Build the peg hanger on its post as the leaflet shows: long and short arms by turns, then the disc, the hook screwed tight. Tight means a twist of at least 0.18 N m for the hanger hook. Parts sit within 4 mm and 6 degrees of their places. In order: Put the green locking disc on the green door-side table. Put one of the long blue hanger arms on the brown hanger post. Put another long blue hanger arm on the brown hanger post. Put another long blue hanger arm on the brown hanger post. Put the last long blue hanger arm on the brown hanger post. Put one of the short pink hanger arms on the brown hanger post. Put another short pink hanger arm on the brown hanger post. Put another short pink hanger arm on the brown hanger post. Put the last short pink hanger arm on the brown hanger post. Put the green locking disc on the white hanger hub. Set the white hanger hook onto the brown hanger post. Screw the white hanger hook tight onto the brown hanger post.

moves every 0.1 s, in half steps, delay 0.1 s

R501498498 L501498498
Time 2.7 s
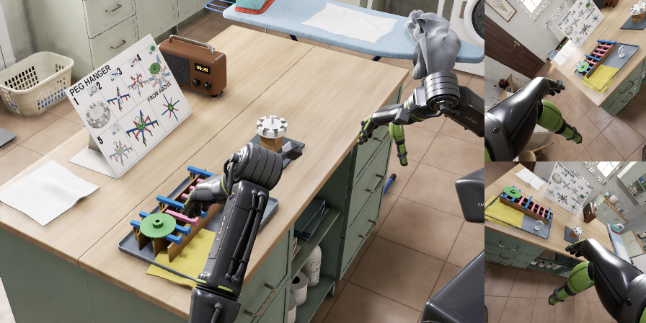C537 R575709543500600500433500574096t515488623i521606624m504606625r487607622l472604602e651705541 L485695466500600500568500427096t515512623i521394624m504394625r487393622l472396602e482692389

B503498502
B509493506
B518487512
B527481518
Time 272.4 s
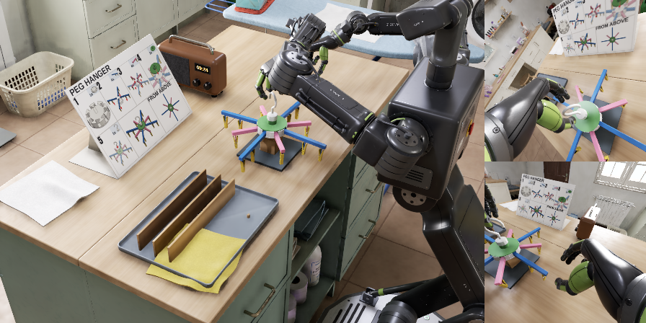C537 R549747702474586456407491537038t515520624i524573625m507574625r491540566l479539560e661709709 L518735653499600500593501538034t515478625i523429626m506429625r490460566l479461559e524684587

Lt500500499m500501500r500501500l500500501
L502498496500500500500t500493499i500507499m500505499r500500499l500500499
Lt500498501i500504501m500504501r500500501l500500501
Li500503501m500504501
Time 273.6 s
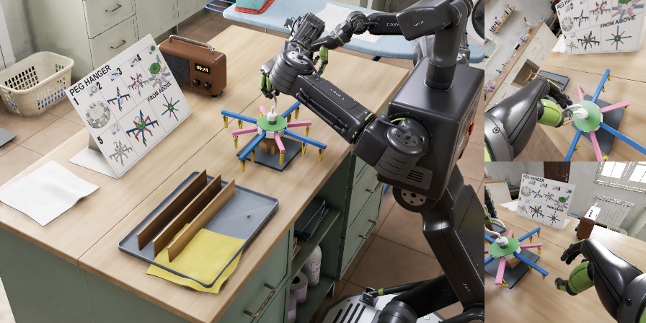C537 R549747702474586456407491537038t515520624i524573625m507574625r491540566l479539560e661709709 L518735652499600500592501540006t515465625i524445627m506444626r490460566l479461560e525684587

Lt501494498i499506498m500503498r500500499l500500499
Lt501487495i498508497m500505497r500500497l500500497
Lt502482492i497511495m499508495
Lt502482493i497511496r500500497l501500497
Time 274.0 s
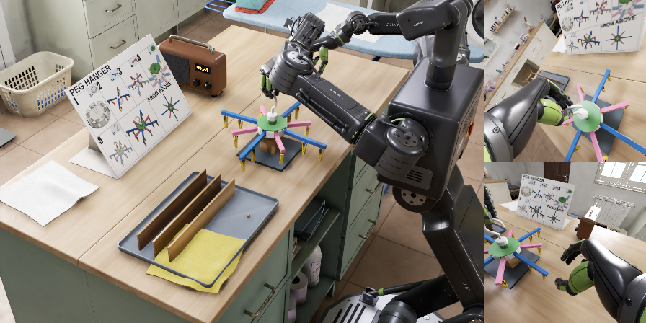C537 R549747701474586456407491537038t515520624i524573625m507574625r491540566l479539560e661709709 L518735652499600500592501540003t515464625i524446626m506446626r490460565l479461559e525684587

Lt502482493r500500497l501499497
L500498497500504500500r500500497
L500498497500510500500t502482494r500500497l500500498
L500498497500522500500r500500497l500500498
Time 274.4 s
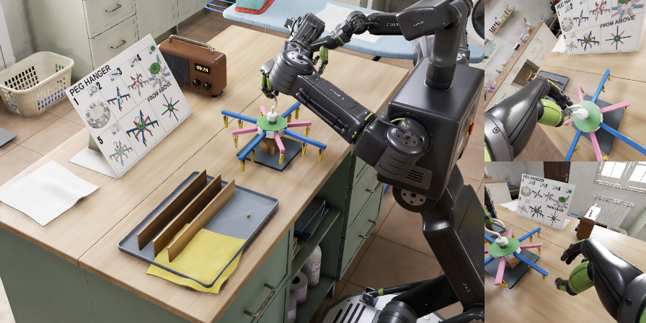C537 R549747702474586456407491537038t515520624i524573625m507574625r491540566l479539560e661709709 L518735652499600500592501539002t515464624i524447626m506446625r490460561l479460555e525684587

L501498499501536499500
L500498497501550499500m500507497r500499497l500499498
L502498496500560500500
L502498496500566500500e470494451
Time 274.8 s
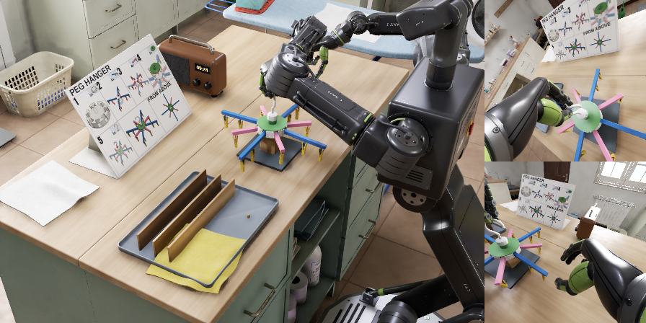C537 R549747702474586456407491537038t515520624i524573625m507574625r491540566l479539560e661709709 L518735652499600500599501514002t515464624i524447626m506446625r490460558l479460553e521683582

L502498496500568500500r500499499l500499499
L502498496500568500500
L503498497501568499500
L503500497501568499500i497512495r499499499
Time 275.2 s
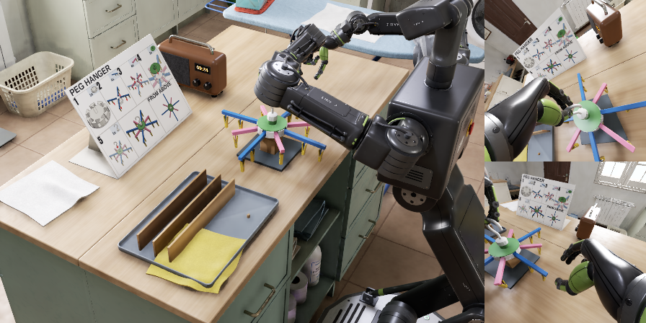C537 R549747702474586456407491537038t515520624i524573625m507574625r491540566l479539560e661709709 L518735652499600500593501464002t515463624i524447626m506446625r490459557l478458551e514683571

L502500496500568500500e476518451
L502498496499568499500
L502498496499568499500
L500498497501568499500
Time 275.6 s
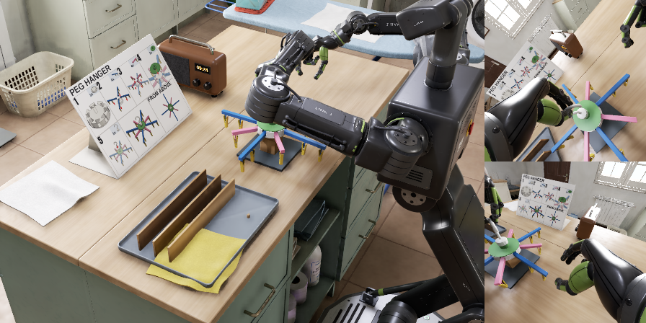C537 R549747701474586457407491537038t515520624i524573625m507574625r491540566l479539560e661709709 L518735652499600500568501427002t515463624i524447626m506446625r490458556l478458551e509687560

L500498497501568499500
L500498494500568497500
L500498494499568499500
L500498497500568500500
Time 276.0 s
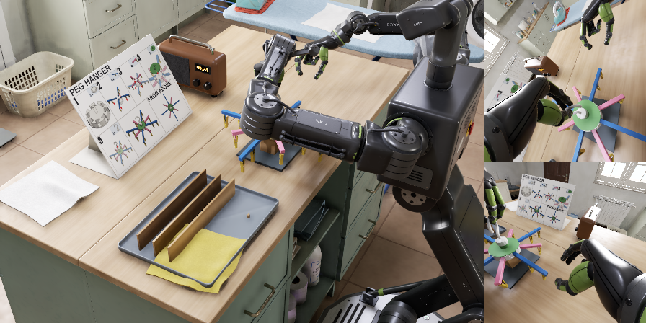C537 R549747701474586457407491537038t515520624i524573625m507574625r491540566l479539560e661709709 L518735652500600500518500402002t515463624i524447626m506446625r490458556l478458551e506694554

L500498497500568500500e500530517
L502498496500568500500
L502500496500570500500
L500500494500570500500
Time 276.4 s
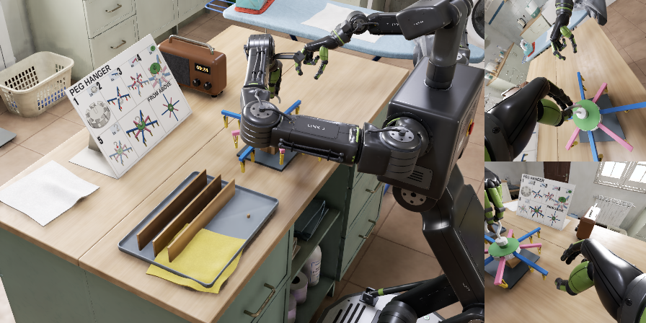C537 R549747702474586457407491537038t515520624i524573625m507574625r491540566l479539560e661708709 L518735652500600500468500405002t515464624i524447626m506446625r490458556l478458551e505701557

L499500496500570500500
L499500496500568500500
L500500497500568500500
L500500497500560500500e529490560
